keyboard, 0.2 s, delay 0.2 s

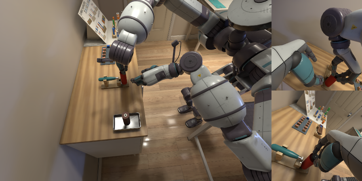R -84 544 522, 0 100 1, 0 -1 100, 12, tips 17 44 151, 34 79 154, 6 74 154. L 7 478 419, -53 65 55, 72 0 70, 36, tips 21 -19 153, 21 -97 155, 9 -54 93. Base. Camera 1556, -1 82 57, 100 2 0

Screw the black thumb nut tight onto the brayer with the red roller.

R> a1 r1 s1 e9 x12 thumb 1 -3 2 index 0 1 0 middle -1 2 1
